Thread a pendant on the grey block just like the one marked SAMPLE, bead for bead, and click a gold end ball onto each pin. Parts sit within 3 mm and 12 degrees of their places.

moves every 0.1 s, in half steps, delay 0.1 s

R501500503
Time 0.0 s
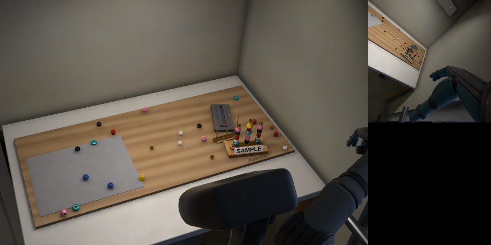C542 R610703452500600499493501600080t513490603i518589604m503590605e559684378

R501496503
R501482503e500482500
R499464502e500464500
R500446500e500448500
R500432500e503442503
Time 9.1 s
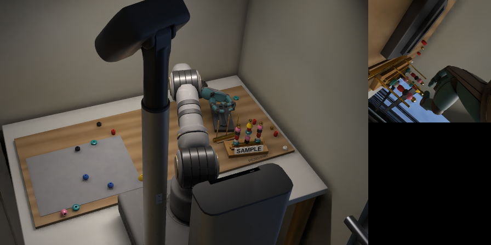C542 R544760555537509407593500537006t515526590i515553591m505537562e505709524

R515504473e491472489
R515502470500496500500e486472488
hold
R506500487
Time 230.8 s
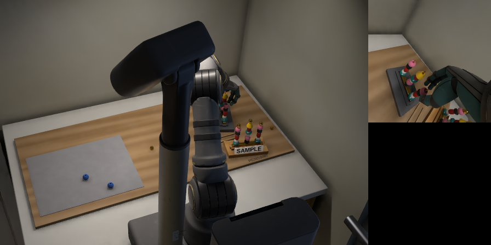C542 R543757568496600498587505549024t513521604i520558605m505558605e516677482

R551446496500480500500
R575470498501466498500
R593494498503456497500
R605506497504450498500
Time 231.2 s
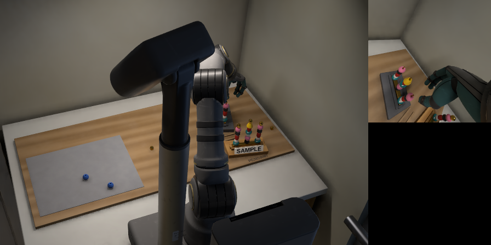C542 R551750567496600497581505559026t512520604i520559605m505559605e521674478

R608510497504446498500
R608514497504446498500
R606522498505448497500
R602536497505452497500
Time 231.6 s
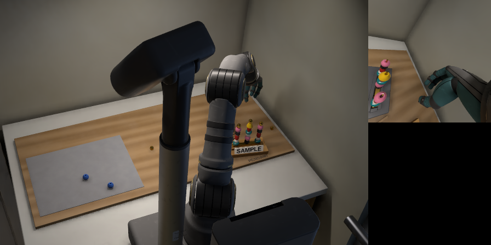C542 R567752567498600498562503579026t512520604i520559605m505559605e533674476

R592560497504464498500
R576584494
R556600495
R539604497
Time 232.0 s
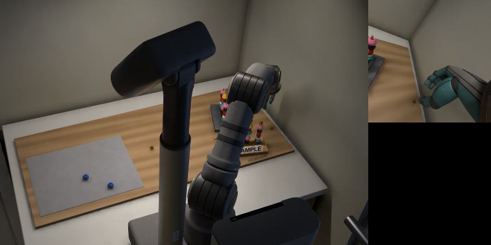C542 R580761566499600499546501589026t512520604i520559605m505559605e545679478

R527592499
R518576500
R511550499
hold
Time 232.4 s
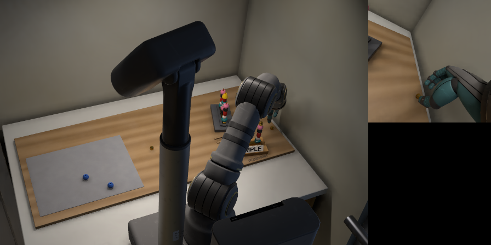C542 R585775566499600499546501589026t512520604i520559605m505559605e549685482

hold
hold
hold
hold
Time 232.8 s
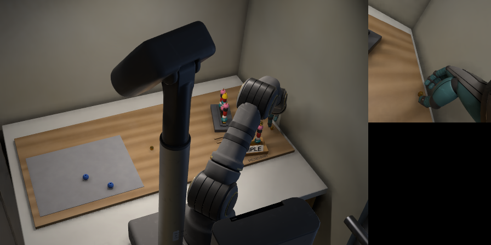C542 R585777566499600500546501589026t512520604i520559605m505559605e549685483

R504516501500496500500
R509532502500494500500
R509544502500494500500
R506544502
R503532500
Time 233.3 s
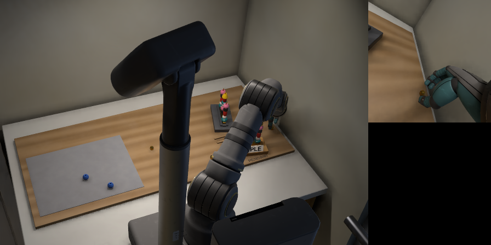C542 R586782566499600499543501590026t512520604i520559605m505559605e552689484

hold
hold
hold
Rt500503500i500498500m500498500
